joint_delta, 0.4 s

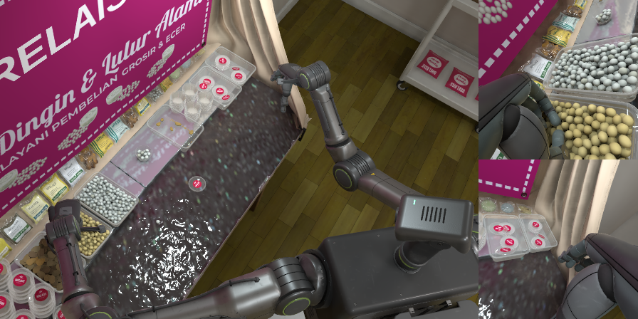R joints 62 -11 75 -10 -98 26, 787 41 963, -1 9 -100, 100 -5 -2, 114, tips 18 -13 147, 25 124 148, 5 125 149, -15 125 145, -33 123 122. L joints -15 81 87 90 -39 -12, 467 752 799, -1 0 -100, -100 -1 1, 0, tips 20 -41 127, 22 -66 130, 8 -52 82, -12 -49 73, -25 -47 66. Torso joints 658. Camera -241 645 2327, 48 -25 -84, -22 -96 16

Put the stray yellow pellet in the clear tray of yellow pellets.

L500500500500500499499t500498499i500502499m500500500r500500500l500500500
